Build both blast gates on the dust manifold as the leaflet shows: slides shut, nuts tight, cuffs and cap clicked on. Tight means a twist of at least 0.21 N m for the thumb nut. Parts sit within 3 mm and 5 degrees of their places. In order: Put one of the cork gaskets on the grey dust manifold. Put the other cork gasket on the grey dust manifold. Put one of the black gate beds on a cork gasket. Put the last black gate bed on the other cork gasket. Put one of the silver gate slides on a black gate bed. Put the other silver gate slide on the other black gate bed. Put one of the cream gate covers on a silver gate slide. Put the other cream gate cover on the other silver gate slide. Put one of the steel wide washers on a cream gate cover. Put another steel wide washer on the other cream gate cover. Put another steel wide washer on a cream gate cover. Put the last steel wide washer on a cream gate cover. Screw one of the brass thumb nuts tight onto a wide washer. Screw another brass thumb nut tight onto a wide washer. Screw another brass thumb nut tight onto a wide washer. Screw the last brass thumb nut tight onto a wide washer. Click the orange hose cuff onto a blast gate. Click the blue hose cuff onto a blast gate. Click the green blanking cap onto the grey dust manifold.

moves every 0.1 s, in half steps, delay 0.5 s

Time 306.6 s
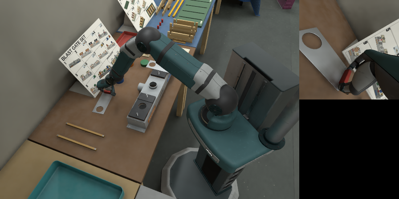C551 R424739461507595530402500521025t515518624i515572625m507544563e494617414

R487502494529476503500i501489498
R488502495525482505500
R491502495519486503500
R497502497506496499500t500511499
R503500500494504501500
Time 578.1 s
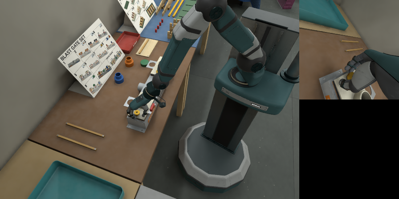C551 R478718402500600500401500485033t517526624i523570625m507578626e546586416

R456500500i498489499m500501501
R457500493500498500500i499496500m500504501
R480500481500496500500i500501500
R500498469499492502500
R502500460499492502500t505506499i501502500
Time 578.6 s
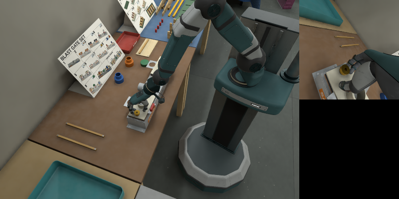C551 R476718410500600500400500492033t516523624i524575626m506567624e545588420

R499500457499492502500t509508499
R513500472t510513499
R532500490500498500500t506515499
R530500502500498500500
R514498502t499499500
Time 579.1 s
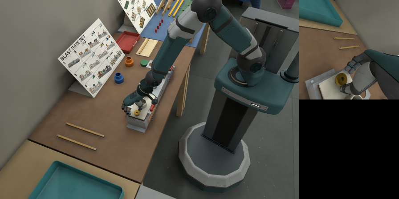C551 R471718406501600500401501488040t508515624i523570625m506570625e543589417

Rt497496500
hold
R503500500
R517500501
R529500506
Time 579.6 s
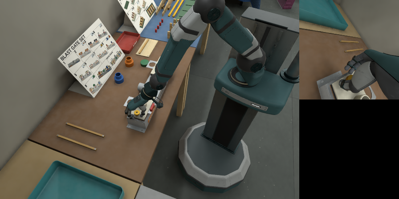C551 R475718401500600500401500484028t518528624i524570625m506570625e545588416

R522500521500504500500
R507502535500508500500
R500502547500510497500m499490498
R499502548500510497500t500500501m498486498
R485502534m499485497
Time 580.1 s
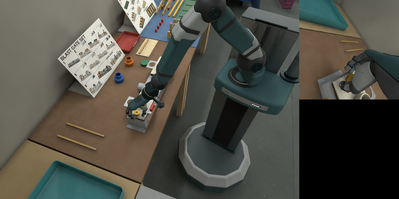C551 R477718401500600500401500484033t515523624i524570625m506573625e546587416

R468502513i497489499m499490498
R455502501i497489499m500501500
R455500494i499496500m500504501
R478500482500496500500i500501500m501505501
R503498469499494502500
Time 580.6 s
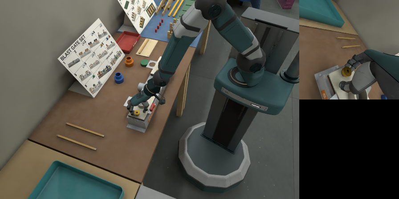C551 R477718409500600500400500491037t515523624i526580626m506571625e545587419

R505500460499492502500t505506499
R499498457499492502500t509507499
R513498472t511512499
R535500490500498500500t507514498
R547500503500498500500t502508499
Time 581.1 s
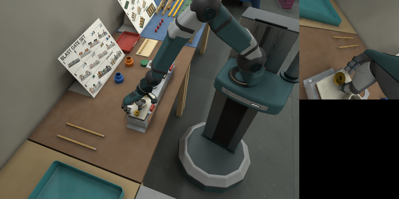C551 R470718408501600500401501489036t509518625i523569625m506570625e543589418

R542498506t498500500
R522500518500504500500t497497501
R506502534498508499500t497496501m499494499
R500502547500510497500m498490498
R499504548500510497500m497486497
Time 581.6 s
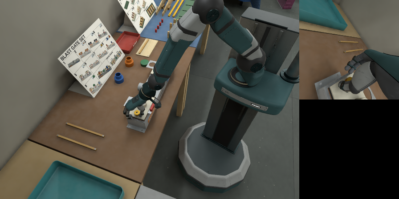C551 R475718401501600500401501485030t518526623i523570625m507570625e545587416

R486504533m498485497
R468502513i498489499m499491498
R455500501i499489499m500501500
R455500494i500496499m501505501
R481500482500496500500i500501500
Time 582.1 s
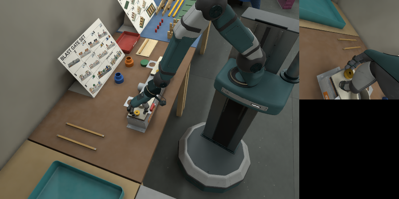C551 R477717407500600500401500489040t515523624i525579626m507577627e546586419

R503498469500492503500
R503500459500492503500t505506500
R499500457500492500500t509507499
R513500472t511513499
R535500490499498502500t507515498
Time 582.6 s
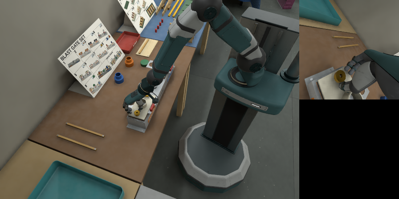C551 R469718409501600500400501491035t513519625i524568625m506569625e543590419

R547498503t502508499
R543498507t498499500
R523502519501504498500t497496501
R506504534500508497500
R501502545500510497500m499490498
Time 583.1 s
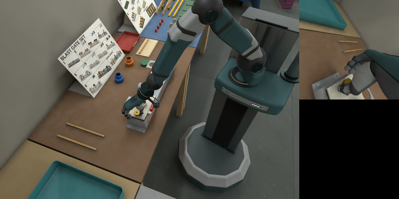C551 R472718401501600500401501485032t517523624i524570625m506570625e544588416

R500502547500510497500m498486497
R486504533m498485497
R467504514i497489499m499490498
R455502501i498488498m500500501
R455500494i499495499m501504501
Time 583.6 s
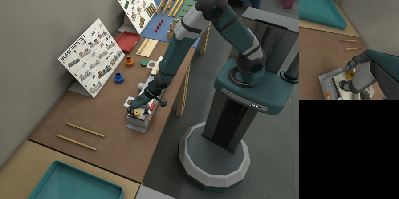C551 R478717405499600500401499488039t516523624i525573626m508581627e546586418

R481500482500496500500i500501500m501505501
R503498469500492503500
R503498459500492503500t504507499
R499500457499492502500t508504499i501506500m500505500
R513500472t511507500
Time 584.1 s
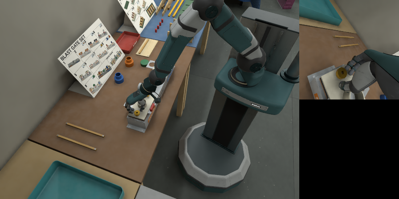C551 R471718409501600500400501491031t515522625i523568625m506567625e543589419

R532500490500498500500t509509499
R530498502t502503500
R513498500t498499500
hold
Rt498498500
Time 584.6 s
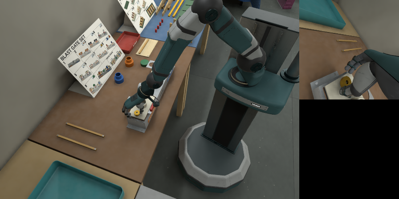C551 R471718402500600500401500485043t514515624i524573625m507573625e543589416

R500500503502498501500t499498500i500501500m500501500
R497502516509490502500
R494504526520478504500t499500500m499500500
R497504519535456511500t500506499i499497500m500497499
R503502503543440517500t500504500i500496500m500495500
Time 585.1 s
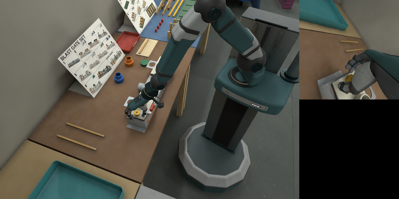C551 R475718401500600500401500484040t516520624i524575625m507575625e545588416

R505500497531456513500t500504500i500496500
R501500498i500496501m500496501
R499500502502498501500t500502500i500496500m500495500
Rt500503501i500495500m500495500
Ri500495500m500495500
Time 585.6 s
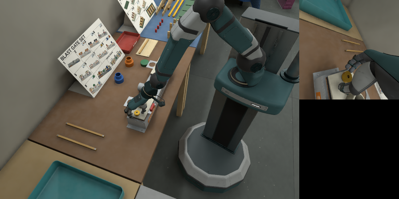C551 R474718405492598518408500462038t515521624i524575625m506574625e544588416

Rt500503500i500496500m500498500
R500500500t499505500i500495500m500500499
Rt500503499i500498499m500497499
Rt501518495i499491498m500490497
Rt503531488i497485495m499484494
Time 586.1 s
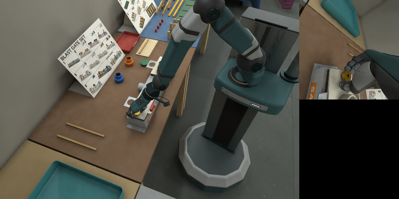C551 R474718405485596526414500450029t516524624i524569625m506567625e544588416

Rt504534486i497483494m499483492
Rt504535485i497482493m499482492
R499500502498502499500t504536485
R497500503491514495500t504539482i497480493m499480491
R496500505482526490500i497481493
R496500507478534489500
R495498509475538489500t507539481
R495498509475538492500
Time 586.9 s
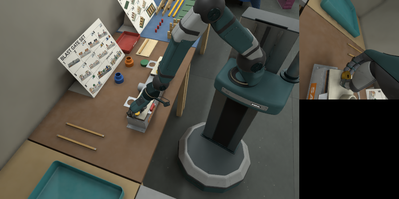C551 R474718405485596525413500450021t516528624i524564625m506564625e544588416

R497498510474538494500
R497498510474540497500
R498500512473540498500
R499500510473538501500
R499500510476536501500
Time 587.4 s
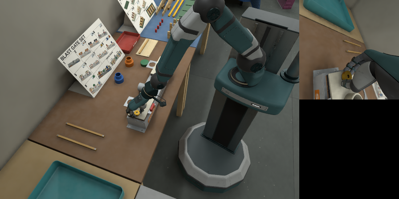C551 R474718405497599512404500471020t512529624i524563625m505564625e544588417

R499500507484524500500
hold
Rt511539482i497481492
hold
R500500500500500500500
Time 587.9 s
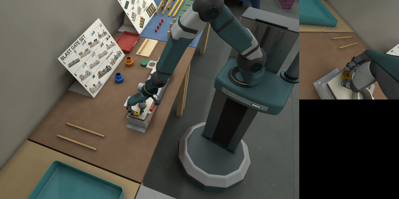C551 R474718406499599486400500508020t512529624i524563625m505564625e544588419

hold
Rt512539481i495481492
hold
Rt510534486i496483494m500483493
R499500504t504515496i499493498m501493498
R501500506497504500500t500499500i501500500m500501500
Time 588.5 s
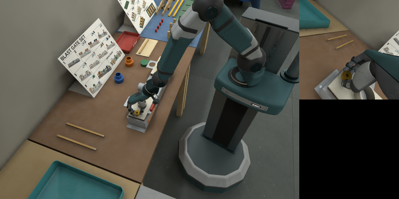C551 R474718406497598482401500514019t512529624i525563625m505564625e544588419

R501500506497506500500t500498500i501502500m500503500
Rt500496500i501504500m499505500
R500500503498504499500t501491499i500509499m500510500
R502500501500500500500t502493499i499510499m501511500
R500500497513482500500t503497500i499505500m502509500
